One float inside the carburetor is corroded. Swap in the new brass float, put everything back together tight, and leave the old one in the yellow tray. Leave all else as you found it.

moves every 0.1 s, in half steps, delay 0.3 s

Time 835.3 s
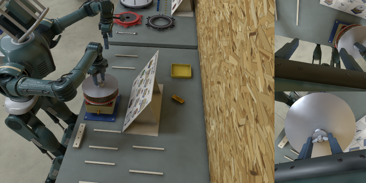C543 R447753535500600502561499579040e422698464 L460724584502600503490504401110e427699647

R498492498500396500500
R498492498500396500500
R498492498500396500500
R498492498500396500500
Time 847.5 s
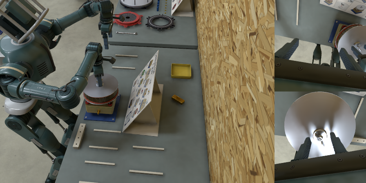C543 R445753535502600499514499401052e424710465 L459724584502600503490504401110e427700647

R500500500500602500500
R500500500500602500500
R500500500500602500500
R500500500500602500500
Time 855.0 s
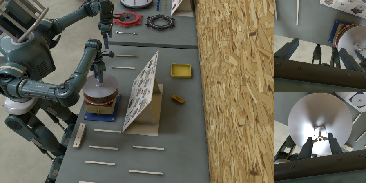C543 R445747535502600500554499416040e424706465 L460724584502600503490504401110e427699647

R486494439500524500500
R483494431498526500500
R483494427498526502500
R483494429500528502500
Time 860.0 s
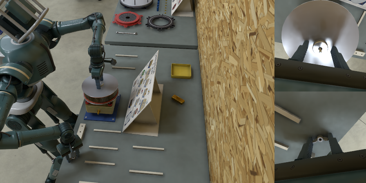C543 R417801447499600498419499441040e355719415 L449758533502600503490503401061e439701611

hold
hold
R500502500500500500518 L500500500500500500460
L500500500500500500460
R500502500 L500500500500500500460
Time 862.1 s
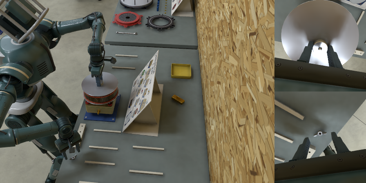C543 R417790447500600498419499442058e352717415 L449755533502600503490503401039e439700610

R498478500 L498470500
L500470500
L500472500
L500474500
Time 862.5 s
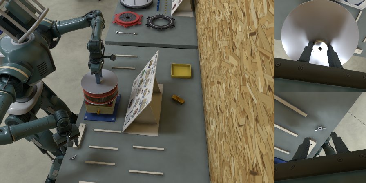C543 R417780447500600498419499441058e350716415 L449750533502600503490503401039e438697610

L500478500
L500484500
L500490500
hold
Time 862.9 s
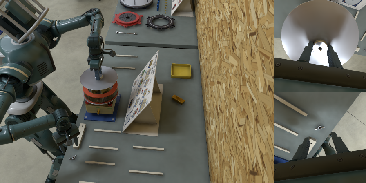C543 R417779447499600498419499441058e350716415 L449744533502600503490503401039e437694610

hold
L500498500
hold
R500498502 L500498502
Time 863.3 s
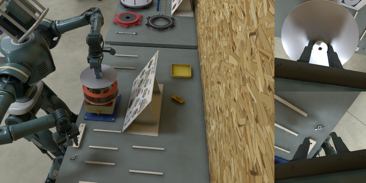C543 R417779447499600498419498441058e350716415 L449742533502600503490503401039e437693610

R501492506500504500500 L501498508
R501484512500506498503 L504498518
R502470524500512498500 L505498536
R503456534500518500500 L507498552
R504446544500522502495 L510498563e492500559
R507440550500524500500 L511500571
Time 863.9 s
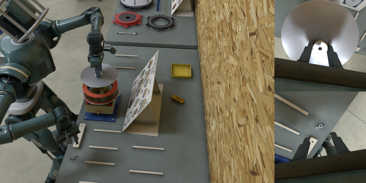C543 R417776450500600498417499444061e350716415 L450742536502600503490503401039e437693612

R507438552500526500500e545486504 L511500575
R505438554500526500500 L511498575
R505440552500526500500 L511498573
R505442552500526502500e555484511 L511498575
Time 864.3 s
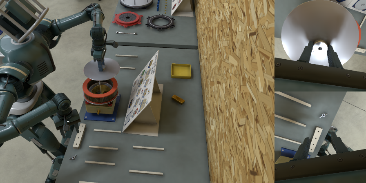C543 R418764460500600498408499460056e357716415 L452742551502600503490503401039e435694624

R505444550502524502500 L511496575
R505450548500522500503 L511500573
R504464544500520500500 L511506569
R504478540500518500496e536482515 L510514563
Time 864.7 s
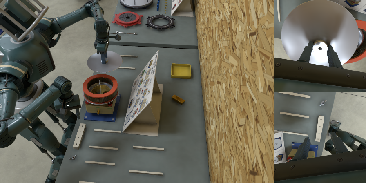C543 R420750471499600498402499479056e369712416 L454742567502600503490503401039e431696639

R501488536502516500500 L508526558e472522541
R501492536502514500500 L507538550
R501496536500514500500 L506550540
R499498536500514500500 L505562530
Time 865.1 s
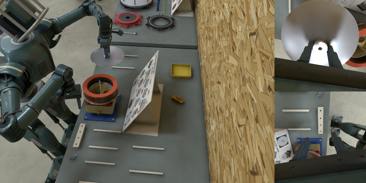C543 R421744481499600498400499494055e379708420 L457745582502600503490503401039e424700651

R501496536500514500500 L504568520
R501496534500514500500 L501572512
R501496532500512500500 L501574506e498524504
R500496526500510500500 L500574502
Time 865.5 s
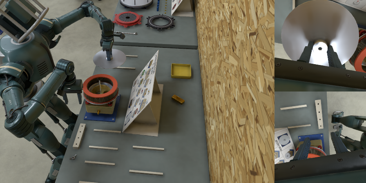C543 R421742489499600499400499505055e386705423 L458757591502600503490503401039e420706658

R500498518502506500500 L500574500
R501500512502504500500 L500574500
L500570498
L500564498
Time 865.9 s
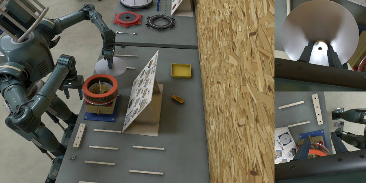C543 R421741495499600498401499513055e392703427 L458774592502600503490504401039e419712660

L500554498
L500542500e504512496
L498532500
L500522500
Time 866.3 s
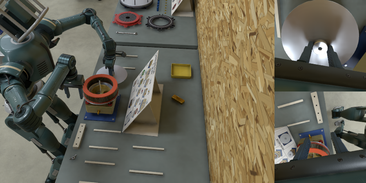C543 R421741496499600499401499515055e393703428 L458790592502600503490504401039e420719659

L500514500
L500508500
hold
hold
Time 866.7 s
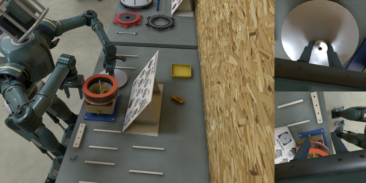C543 R421741496499600499401499515055e393703428 L458797592502600503490504401039e420722658

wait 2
R499500508
R500502518 L500500500
R501504534 L500502500
R503506550 L500504500
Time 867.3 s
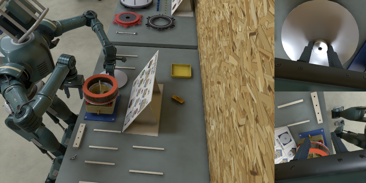C543 R421741496499600499401499515055e393703428 L458798592502600503490503401039e420722658

R504506562 L500504500
R507508570 L500506500
R507510572 L498506500
R505510572 L498506500
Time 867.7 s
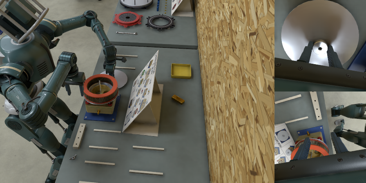C543 R422742504499600499401499515055e399702432 L458798591502600503490503401039e420722658

R504510568 L500504500
R504510562 L500502500
R505512552e528492545 L500502500
R504516542
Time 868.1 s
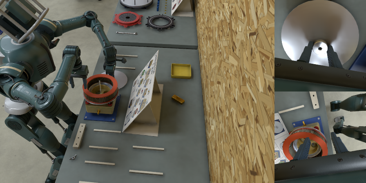C543 R423744519499600499401499515055e412700445 L458800592502600503490504401039e420723658

R501516536
R503518530
R502516526
R500514522
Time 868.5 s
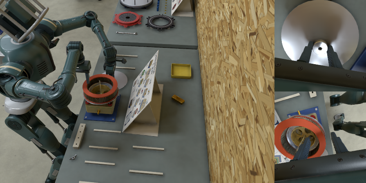C543 R424747531499600499401499515055e419699456 L458801592502600503490503401039e420723658

R502510516
R503506508
R500502504
hold
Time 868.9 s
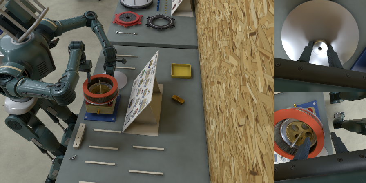C543 R424751537499600499401499515055e422700461 L458801592502600503490503401039e420723658

hold
hold
R500502498
R500506500500500500496
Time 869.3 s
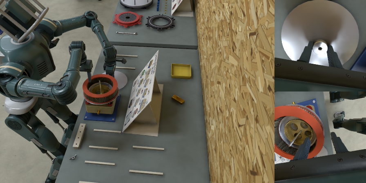C543 R425752539499600499401499515055e422701463 L458801592502600503490503401039e420723658

R500514500 L500500500
R500520500500500500497
R502524500 L500502500
R502526502500500500497
R500528500 L500502498
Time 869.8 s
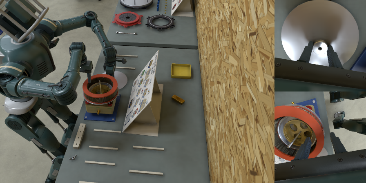C543 R425754538499600499401499515048e422702462 L458801592502600503490503401039e420723658

R500528500500500500497
R500526500 L500500500
R500522500
R500514500
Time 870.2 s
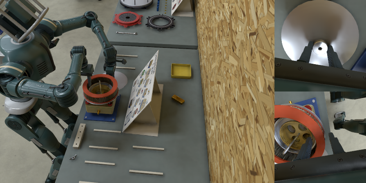C543 R425760539499600499401499514042e423705463 L458802591502600503490503401039e421723657

R500508500
hold
hold
hold
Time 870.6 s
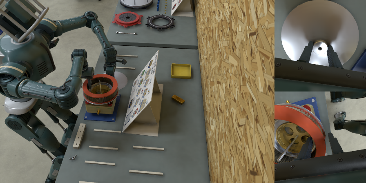C543 R425764539499600499401499515042e423707462 L458802592502600503490503401039e421724657

R500500500
L500502500500500500517
hold
L498500500
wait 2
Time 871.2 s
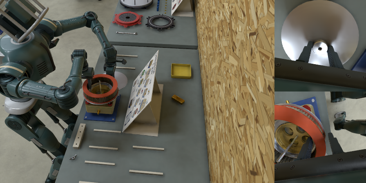C543 R425764539499600499401499515042e423708462 L459802592502600503490503401046e421724657

hold
R500500500500500500495
hold
hold
R500500500500500500495
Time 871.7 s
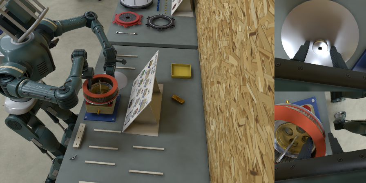C543 R425764539499600499401499515042e423708462 L458802592502600503490503401056e421724657

hold
R500500500500500500495
hold
R500500500500500500495
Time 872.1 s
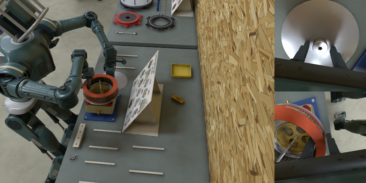C543 R425764539499600499401499515032e423708462 L458802592502600503490503401056e421724657

hold
R500500500500500500495
hold
R500500500500500500495
